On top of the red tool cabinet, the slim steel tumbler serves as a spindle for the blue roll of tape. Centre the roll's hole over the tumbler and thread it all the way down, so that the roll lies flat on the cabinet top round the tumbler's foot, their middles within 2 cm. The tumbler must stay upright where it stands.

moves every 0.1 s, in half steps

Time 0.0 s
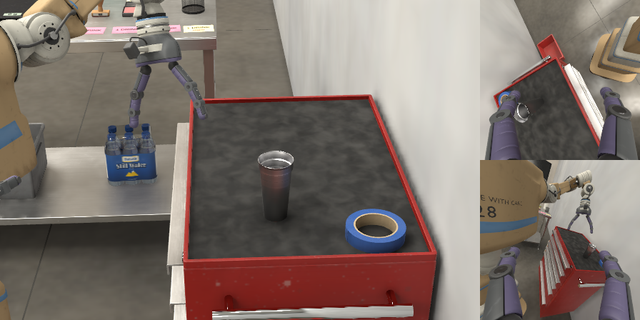C530 R403646488528516595591465479126t500426646i500574647e326645430 L465660575514591461412529536126t500575646i500426647e443603656

R496498501 L498498501
L500494500498500500500
L510486492492496498500
L529474480483490496500
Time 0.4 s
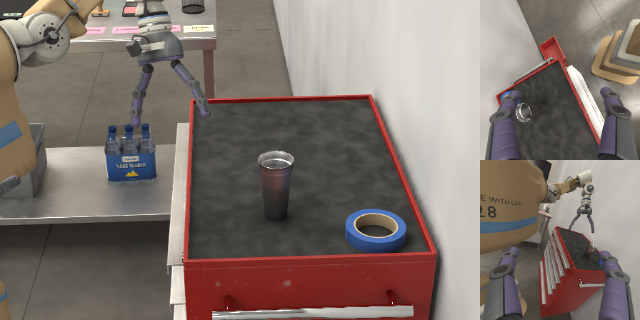C530 R403647488528516595591465479126t500426646i500574647e326645430 L467659573515589457411531533126t500575646i500426647e444604656

L554458472473484493500
L580442468463476493500
L604430472454468493500
L626424481449462492500
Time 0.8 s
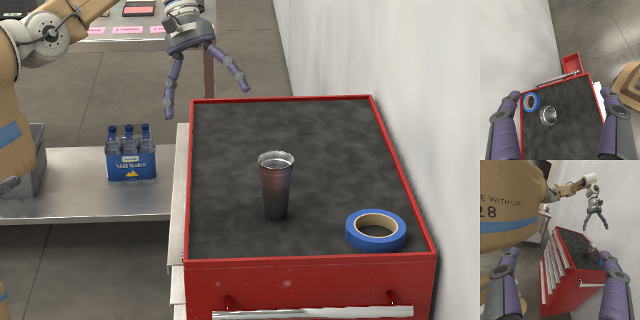C530 R403647488528516595591465479126t500426646i500574647e326645430 L486646566528573438409540506126t500575646i500426647e447612657

L647424497446454495500
L662434513445448499500
L666458528450444504500
L670488537454440511500e550582457
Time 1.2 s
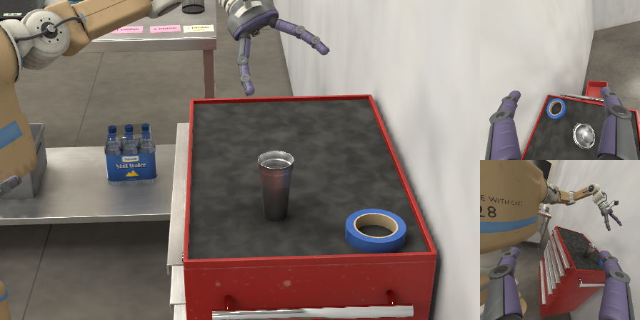C530 R403647488528516595591465479126t500426646i500574647e326645430 L522634570552548430415531457126t500575646i500426647e454627654

L663522540461438517500e557588436
L646558527471442526500e554574423
L622588515482446531500e547556419
L594602496492452533500e542540411
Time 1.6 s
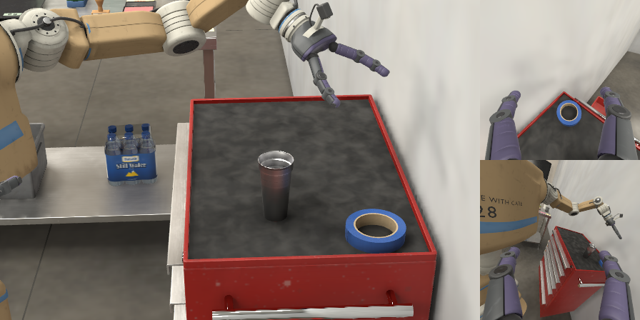C530 R403647488528516595591465479126t500426646i500574647e326645430 L553649575567549444435503424126t500575646i500426647e466642639

L564612481502458535500e537530406
L539614466508466535500e534518403
L516606459514474534500e528506404
L498586458518480529500e520500410
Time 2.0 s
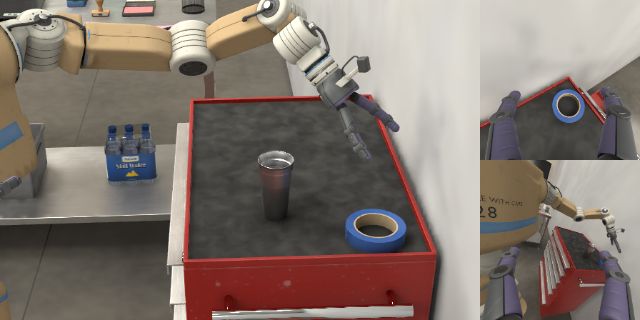C530 R403647488528516595591465479126t500426646i500574647e325645430 L561673568561569462453494412126t500575646i500426647e473645620

L485570461519484525500
L479552468520490521500
L479534476517494514500
L480522481512496509500
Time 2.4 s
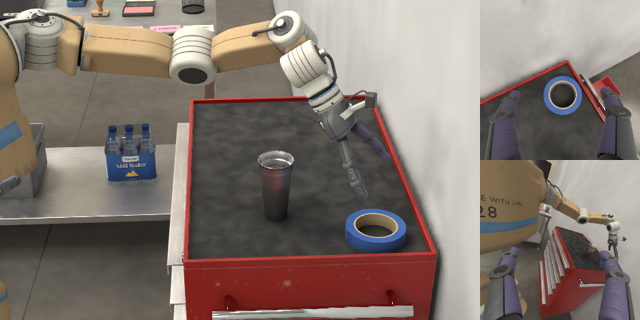C530 R403647488528516595591465479126t500426646i500574647e325645430 L557685562553581475459499409126t500575646i500426647e475644607

L486510490507498506500
hold
hold
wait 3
L494494501
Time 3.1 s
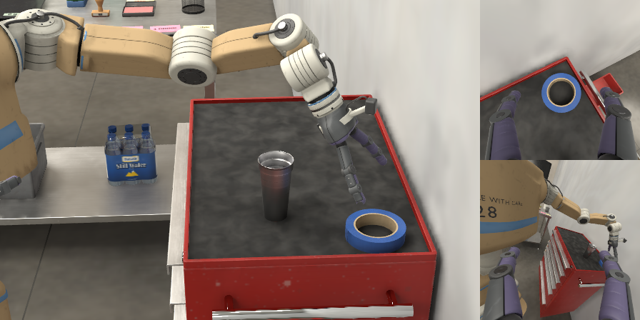C530 R403647488528516595591465479126t500426646i500574647e325645430 L557686561551583477459500409126t500575646i500426647e475643604

L490492500
hold
hold
hold
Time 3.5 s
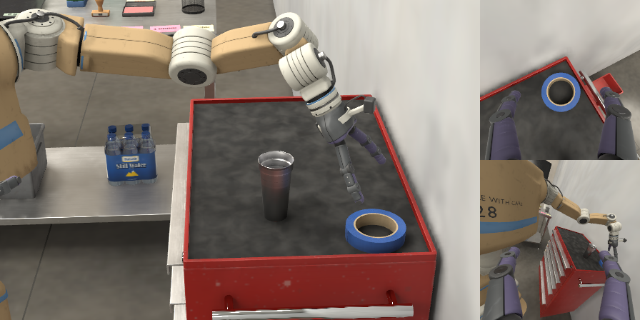C530 R403647488528516595591465479126t500426646i500574647e325645430 L556685561552583477459500409126t500575646i500426647e475643604

L498524500500504500500t500498501i500503501
L503552497500510500500t500494502i500509503
L507572498500514500500t500498501i500503501
L507582498499514498500t500496501i500507502
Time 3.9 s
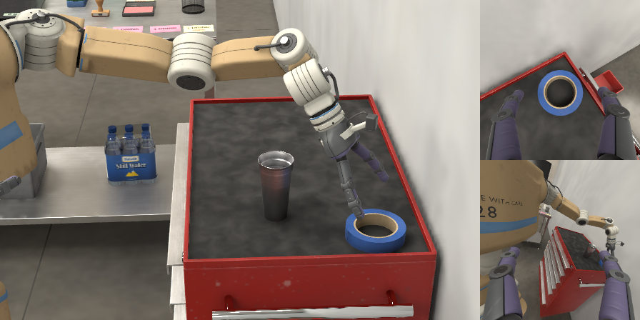C530 R403647488528516595591465479126t500426646i500574647e325645430 L557696560549583474454500411123t500571648i500431648e474647604

L502572499499514498500t500503498i500496498
L500558502500514498500
L498536501t500503499
L494522501t500501500
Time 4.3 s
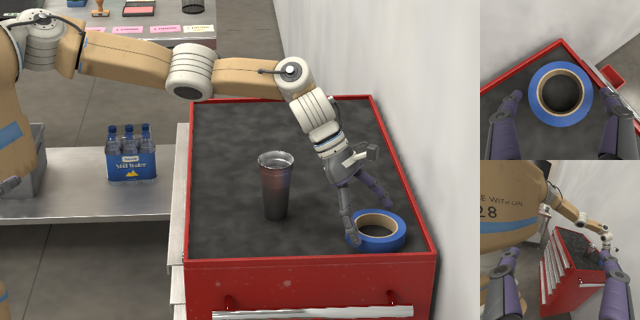C530 R403647488528516595591465479126t500426646i500574647e325645430 L559709560547583470446500416126t500573646i500428647e473651603

L494508501
hold
hold
hold
L494498499t500497501i500504502
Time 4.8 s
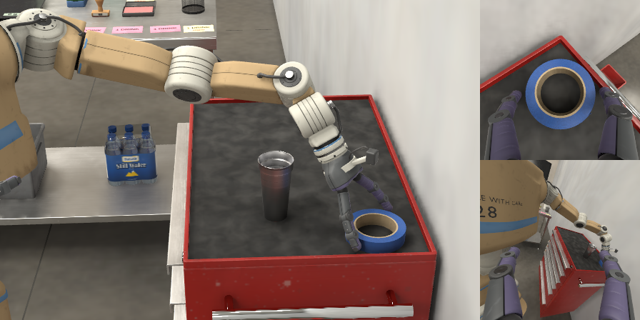C530 R403647488528516595591465479126t500426646i500574647e325645430 L558711560548583470446500416126t500573646i500428647e473652603

L496502499t500493502i500511503
L496502499t500497501i500504502
Lt500494501i500510502
Lt500503499i500495498
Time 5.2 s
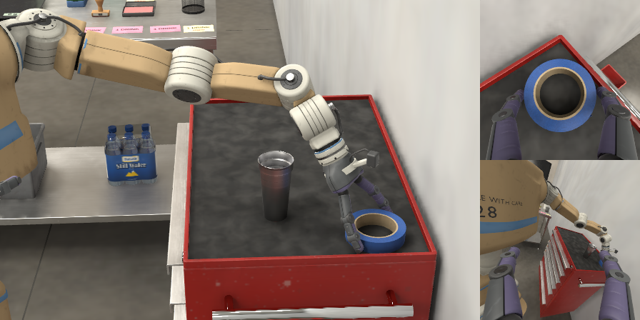C530 R403647488528516595591465479126t500426646i500574647e325645430 L559712560548583470446500416117t500568648i500435649e473651602

Lt500503498
hold
hold
L494496501t500495500i500504499
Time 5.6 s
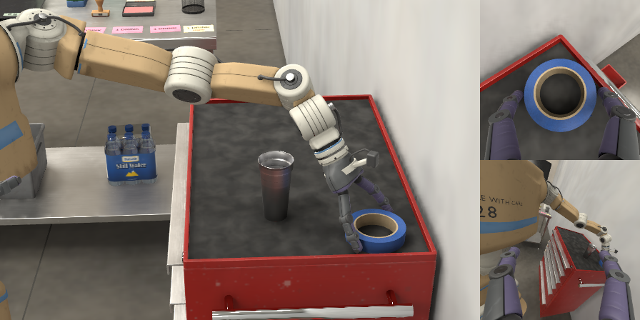C530 R403647488528516595591465479126t500426646i500574647e325645430 L559712560548583470446500416124t500571646i500430647e473652602

Lt500485500i500511499
Lt500487500i500511499
Lt500491500i500511500
Lt500502501i500508502
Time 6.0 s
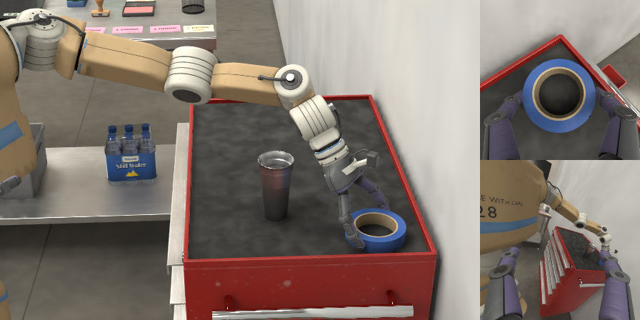C530 R403647488528516595591465479126t500426646i500574647e325645430 L559712560548583470446500416105t500560646i500438646e473652602

Lt500491503i500524503
Lt500479503i500538500
Lt500472502i500540498
L494494501500502500500t500470500i500542496
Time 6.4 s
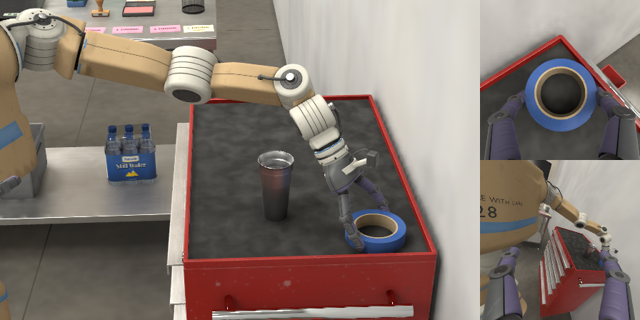C530 R403647488528516595591465479126t500426646i500574647e325645430 L559712560548583470446500416102t500561647i500442647e473651602

L491480502500506500500t500469500
L489460503499510498500t500470500
L482436506499518498500t500472500i500543496
L473416510498526500500
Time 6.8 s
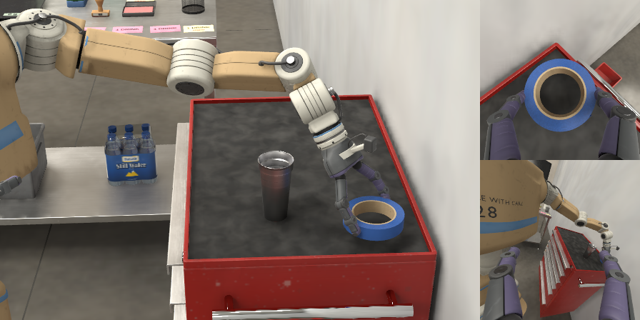C530 R403647488528516595591465479126t500426646i500574647e325645430 L557702561545582464438500422102t500560647i500441647e474649605

L459404515498528500500
L448402520498528500500
L445416524498526500500e501466537
L448430520498522500500e496458549
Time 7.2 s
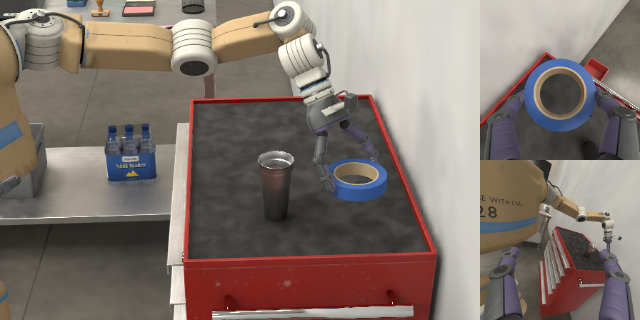C530 R403647488528516595591465479126t500426646i500574647e325645430 L548684565539581456424501435102t500560647i500441647e474643614

L443440521500520500500e491452562
L425444529500524502500e485448579
L409448537497528503500e470458589
L396462545497530503500e459470593
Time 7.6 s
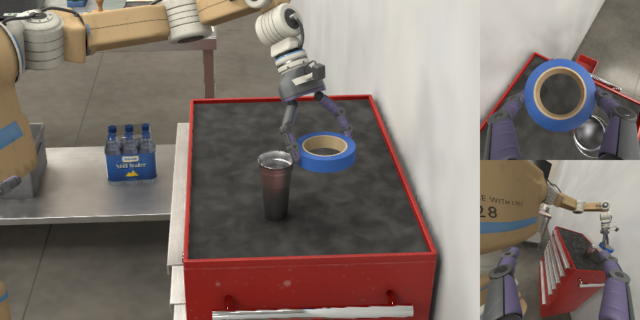C530 R403647488528516595591465479126t500426646i500574647e325645430 L532673572531581450414501449102t500560647i500441647e470633632

L393478544498532501500e454484586
L404498538498532501500e456494570
R498498500 L423514531500528502500
L448518520500520502500
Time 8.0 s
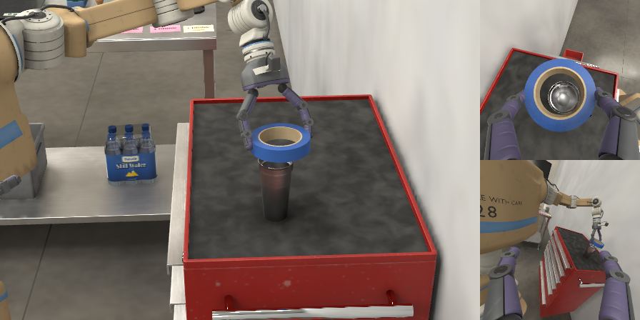C530 R403646488528516595591465479126t500426646i500574647e326645430 L515674579521581445406501466102t500560647i500441647e460631649

L466514512498512501500
L480508507
L489502503
L494498501
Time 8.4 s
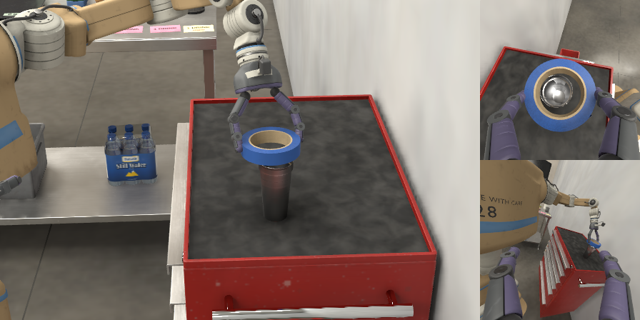C530 R403647488528516595591465479126t500426646i500574647e326645430 L511676581518580443404500470102t500560647i500441647e456631653

hold
hold
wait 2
L507496496504500501500
L516498492506500501500
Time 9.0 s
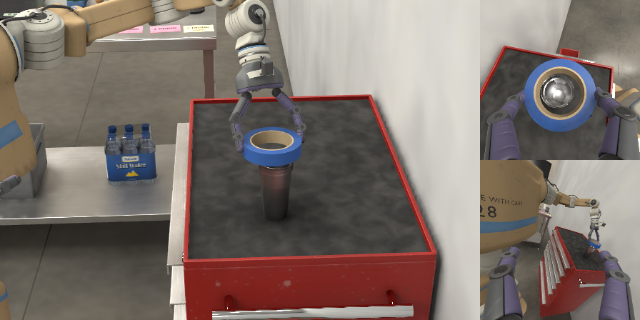C530 R403646488528516595591465479126t500426646i500574647e326645430 L511676580517581444404500471102t500560647i500441647e457631651

L513502491506500501500
L501506496
L496508501
L493510502
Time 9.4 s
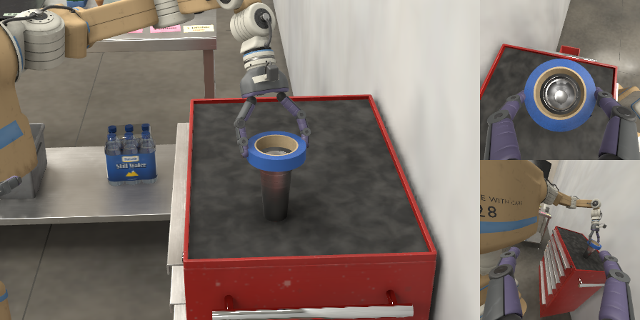C530 R403647488528516595591465479126t500426646i500574647e326645430 L513679579517582446404500471102t500560647i500441647e460632649

L496512501
L496514499
L496518499
L496522499
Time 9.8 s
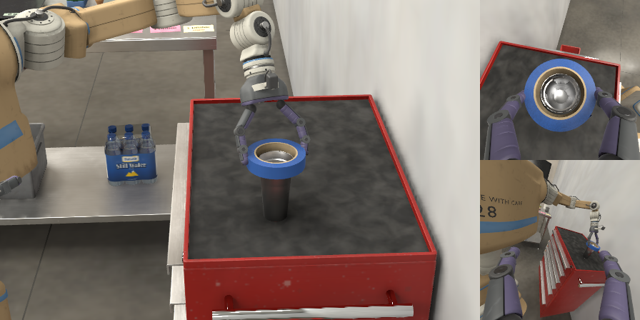C530 R403647488528516595591465479126t500426646i500574647e326645430 L513683579517582446404500471102t500560647i500441647e459632649

L496528501
L497534503
L497544503
L495550505
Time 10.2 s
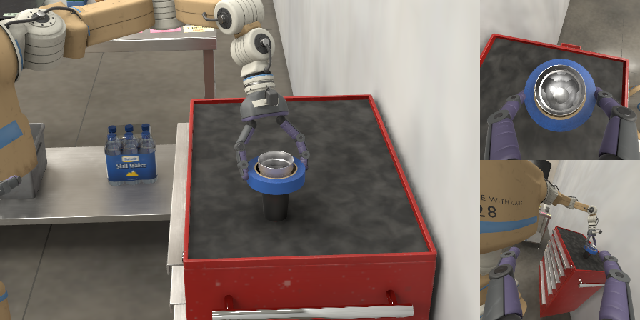C530 R403647488528516595591465479126t500426646i500574647e326645430 L513691580516582446404500471102t500560647i500441647e458633651

L495554505
L495554505
L495554505
L495548503
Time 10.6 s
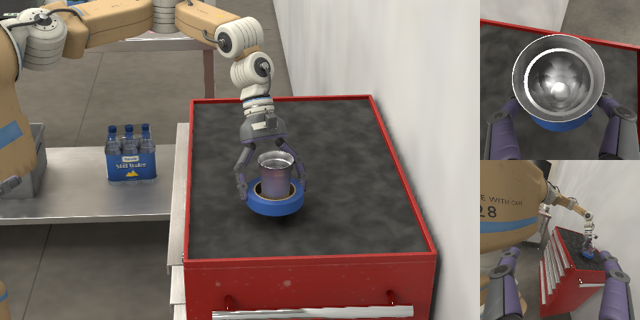C530 R403647488528516595591465479126t500426646i500574647e326645430 L513703580516582446404500471102t500560647i500441647e457634651

L498538501
L498528501
L496518501
L496512501
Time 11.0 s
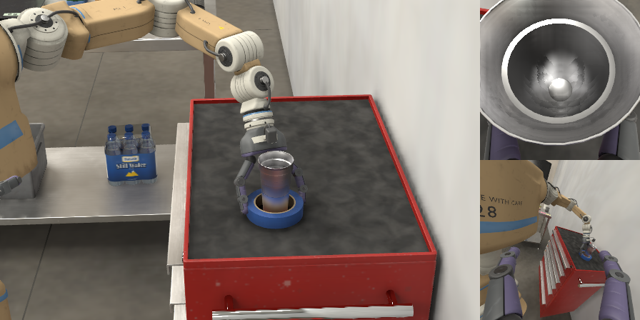C530 R403647488528516595591465479126t500426646i500574647e326645430 L513711581516582446404500471102t500560647i500441647e458636651

hold
hold
L496496499
hold
hold
hold
L498496500
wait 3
Lt500486501i500523501
Lt500499500i500500501
Lt500502500i500498500
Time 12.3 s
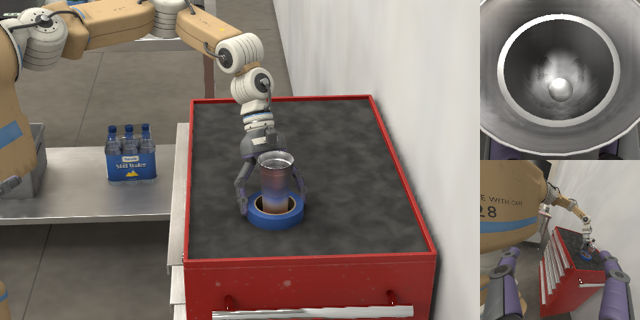C530 R403647488528516595591465479126t500426646i500574647e326645430 L513712580517582446404500471105t500561646i500439647e458636650

Lt500504500i500496500
Lt500506500i500495500
Lt500505500i500494500
Li500497500
